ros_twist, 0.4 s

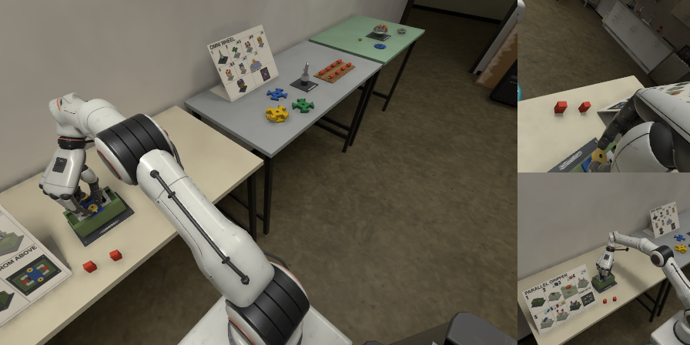R 679 121 110, -1 2 -100, -47 88 2, 9, tips 22 44 176, 22 86 178, 9 63 93, -14 60 82, -31 58 74. Base. Camera -5 98 756, 45 -50 -74, -74 -67 0

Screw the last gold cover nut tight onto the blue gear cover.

twist: {linear: {x: 0.000, y: -0.001, z: -0.024}, angular: {x: 0.00, y: 0.00, z: 0.00}}
gripper: {position: 0.000}
thumb: {thumb_x: 0.000, thumb_y: 0.000, thumb_z: 0.000}
index: {index_x: 0.000, index_y: 0.000, index_z: 0.000}
middle: {middle_x: 0.000, middle_y: 0.000, middle_z: 0.000}
ring: {ring_x: 0.000, ring_y: 0.000, ring_z: 0.000}
little: {little_x: 0.000, little_y: 0.000, little_z: 0.000}
cmd_vel: {linear: {x: 0.000, y: 0.000}, angular: {z: 0.000}}
